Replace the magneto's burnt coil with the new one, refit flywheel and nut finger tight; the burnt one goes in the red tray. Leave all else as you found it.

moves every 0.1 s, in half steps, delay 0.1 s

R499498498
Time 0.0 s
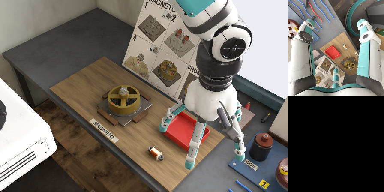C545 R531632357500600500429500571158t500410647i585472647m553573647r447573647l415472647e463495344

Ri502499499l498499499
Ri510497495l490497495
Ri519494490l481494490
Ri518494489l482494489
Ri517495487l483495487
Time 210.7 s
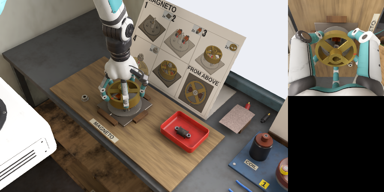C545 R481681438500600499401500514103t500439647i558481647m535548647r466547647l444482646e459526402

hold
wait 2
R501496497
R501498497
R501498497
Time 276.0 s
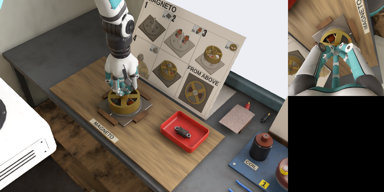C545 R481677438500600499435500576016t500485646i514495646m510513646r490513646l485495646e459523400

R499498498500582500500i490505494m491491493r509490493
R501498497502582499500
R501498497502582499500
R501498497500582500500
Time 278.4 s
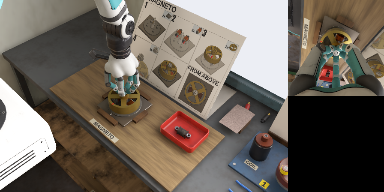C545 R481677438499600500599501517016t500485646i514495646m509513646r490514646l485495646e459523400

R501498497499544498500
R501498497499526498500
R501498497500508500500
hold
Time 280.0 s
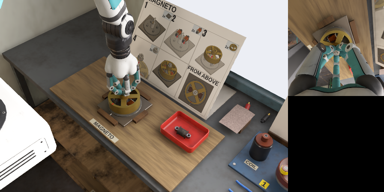C545 R481677438500600500582500443016t500485646i514493646m511512646r492514646l486496646e459523400

Ri492511495m485494493l512499494
hold
hold
hold
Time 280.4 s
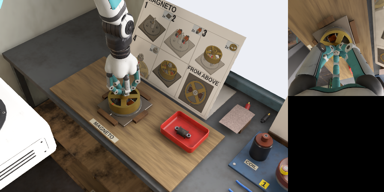C545 R481677438500600500582500443016t500485646i514494647m510514647r491513646l486494646e459523400

hold
Rt500515492i482515486m488481486r511482487l519505488
Rt500524484i470518473m483471474r518472475l530510476
R501500497500502500500t500527480i465519467m481466468r521469469l535511470
R501500497500510500500m481466467
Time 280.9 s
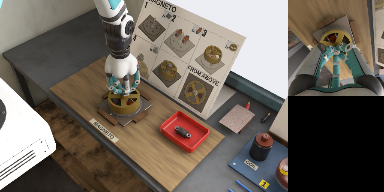C545 R481677438500600500582500443014t500487646i514494646m505516646r491513646l487495645e459523400

R501498497500518500500m481465466r521468468l534511469
R504498498500522500500m482465467r520468468l534511470
R504498498500524500500i465519466
R503498496500524500500
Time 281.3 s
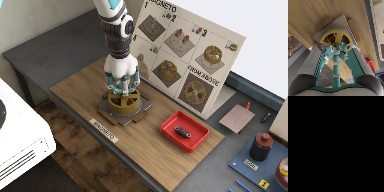C545 R481677438500600500573500431014t500487645i514494646m505515646r492513646l487495645e458523400

R503498496500524500500i466520466m483465467r519467468l534511470
R503498496502526499500
R503498496502526499500i466521466m484464467
R504498498500524500500
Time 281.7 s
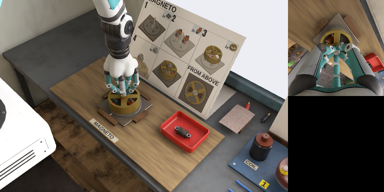C545 R481677438501600500559500420013t500486646i514492646m507514646r494513645l487496645e458523400

R504498498501524502500i466523465r517467469
R504498498501526502500
R504498498501524502500i467525465r514466469l534508471
R504500500502516499500
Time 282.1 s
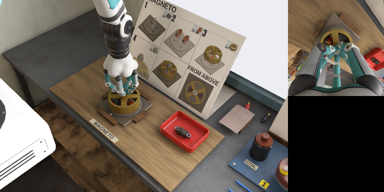C545 R481677438500600499546499411013t500486646i514491647m510513647r495513645l489498644e458523400

R506500499502508499500i467528464m479466466r512467471l531504474
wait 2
Ri467530463r512467472l531502474
hold
Rt501526480i467531463m480465465r511467472l531501475
R506498499501504502500
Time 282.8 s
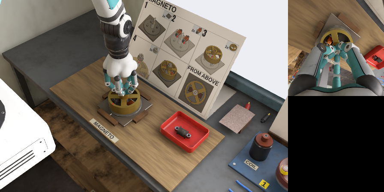C545 R480677438501600500544499410013t500486646i514491647m510513646r495512644l489498644e458523400

Rt501526480i467532462l531500475
Rt500516491i476521479m487478484r508480487l519502488
Rt500502499i498502499m499498499r501498499l502500499
Rt500499500i501500500m500501500r500501500l499500500
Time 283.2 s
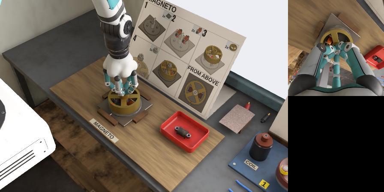C545 R481677438501600500544500410014t500485646i514490647m510513647r494512645l488498645e458523400

hold
Rt500501499i501501500m501500500r500500499
Rt500501499m501501500r500500499l501499499
Rt500498499i505500500m503503500r498503499l498498499
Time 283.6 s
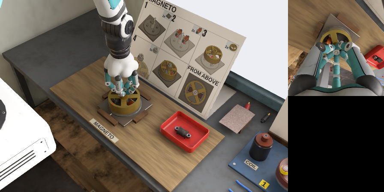C545 R481677438500600500542500409018t500482647i515489647m511514647r493514645l485497646e459523400

Rt500494499i509501500m503505500r495506501l493496500
Rt500493499i509503500r493506501l492495500
Rt500495500i505503500r495503501l493495501
Rt500499501i501502500r498501501l497498501
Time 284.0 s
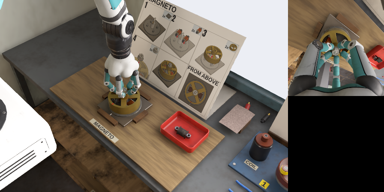C545 R481677438500600500542500409031t500475646i524492647m514519647r487519646l477493645e459523400

Rl500500501
hold
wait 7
R499500498500470500500
R499500498500440500500
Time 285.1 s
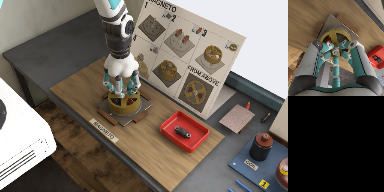C545 R481677438500600500545500411032t500476647i523492647m514519647r486520647l477493646e458523400

R501498497500428500500
R500498496500428500500
R500498496500428500500
R499500498500432500500
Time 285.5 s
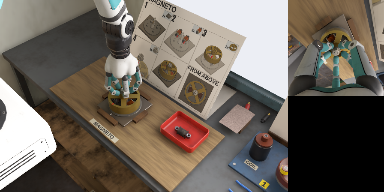C545 R481678438500600500584500446032t500476647i523492647m514519647r486520647l477493646e459523400

R499500498500458500500
hold
R501498497501498502500
hold
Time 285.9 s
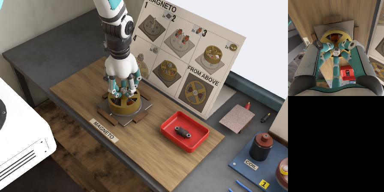C545 R481678438500600500595500469032t500476647i523492647m514519647r486520647l477493646e459523400

hold
Rt500502500i499501500m498498500r501499500l501500500
Rt500505500i495502500m497495500r502496500l504501500
Rt500505500m497495500r502496500
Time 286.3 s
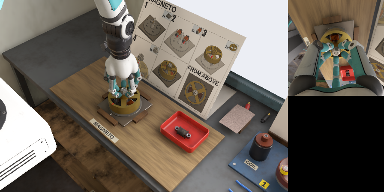C545 R481678438500600500595500470028t500478647i522493647m513517647r487519647l478493646e459523400

Rt500505500i495502500m496495499r503496500l504502500
Rt500505500i495502500m496495499r503496500l504502500
Rt500505500i495502500m496495499r503496500l505502500
Rt500500499i495501500m499499500r503496500l503501500
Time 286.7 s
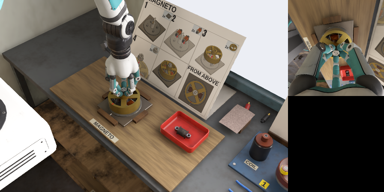C545 R481678438500600500595500469019t500483648i517495648m510514648r489515647l482494647e459523400

R498500496t500511493i485505491m490486490r509487491l515505491
Rt500522486i471509478m482475478r518475478l529509479
Rt500529479i461512464m476467464r524467464l538512465
R498500496500500500500r524467465
Rl539512466
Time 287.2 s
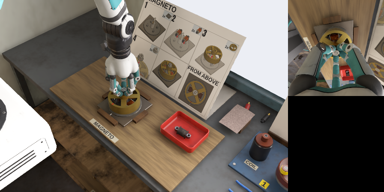C545 R481678438500600500595500469017t500485646i516494648m510514648r489514648l482494647e459523400

hold
hold
R498500496501510502500
R500500496501518502500
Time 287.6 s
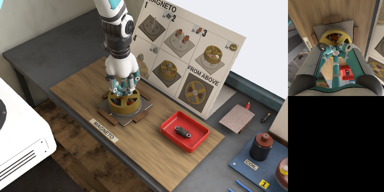C545 R481678438501600500595499468017t500486646i516494648m510514648r490514648l482495647e458523400

R500500496501522502500
R498500496501524502500
R500500496501524502500
R500500496501524502500
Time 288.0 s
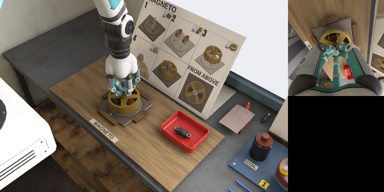C545 R481678438501600500588500453017t500486645i516492648m512512648r491516648l482497647e459523400

R498500496501524502500
R498500496501524502500
R498500496501526502500
R499500498501526502500
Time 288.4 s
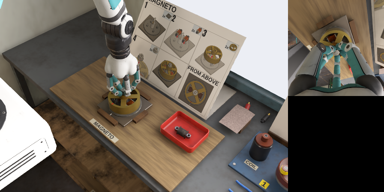C545 R481678438501600500579499439017t500486645i515490648m514511647r494517647l481499647e458523400

R499500498501524502500l540506467
R501500497501524502500
R501500497501516502500
hold
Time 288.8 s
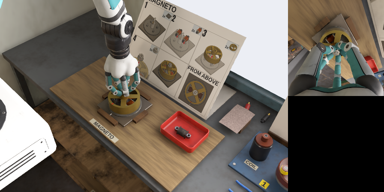C545 R481678438501600500568499427018t500486645i514488647m516509647r496518647l481502647e458523400

Rr517463466l540502467
hold
Rt500526481i464519467m471471466r518464467l540503468
Rt500519487i472516475m476478475r513471476l532502477
Rt500503496i490510491m488494491r502487491l513497492
Rt500492501i506505498m498507498r492500499l498493499
R501498497t500490502i508504500m499510500r490502500l495492500
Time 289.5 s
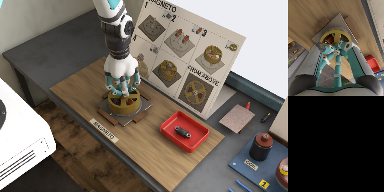C545 R481678438501600500568500426021t500483645i516489646m516511646r495519646l481500646e459523400

Rt500491502i508502500m499510501r490502501l495491501
Rt500496501i505501501m500506501r494502501l496495501
Ri502501500m500502500r498500500l499498500
Rt500501500
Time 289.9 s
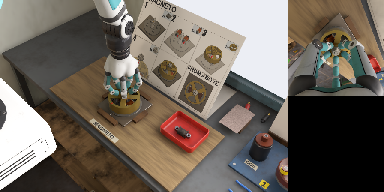C545 R481678438500600500567500426033t500475647i523493646m514520646r485520646l477492646e459523400

Rl501501500
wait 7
Rt500497500i503499500m502503500r498503500l496499500
Rt500493500i506498500m504505500r496506500l493498500
R499498498
hold
